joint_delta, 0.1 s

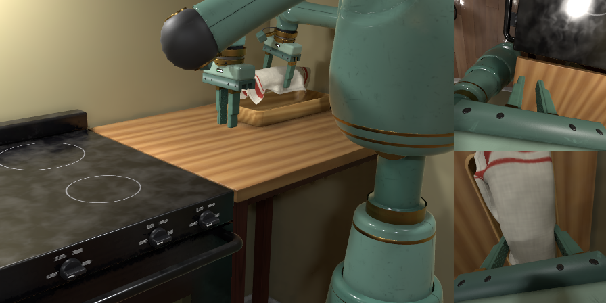R joints 44 33 -38 74 74 -104 -30, 547 -320 116, 19 -3 -98, 97 -12 19, 76. L joints 39 55 -63 131 96 -115 7, 294 224 142, 0 0 -100, 99 -15 0, 22. Torso joints 534. Base. Camera -465 1164 472, 60 -74 -31, -77 -63 2

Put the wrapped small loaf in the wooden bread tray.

R509500505464486532457499 L500500500500500500499500 B500500500
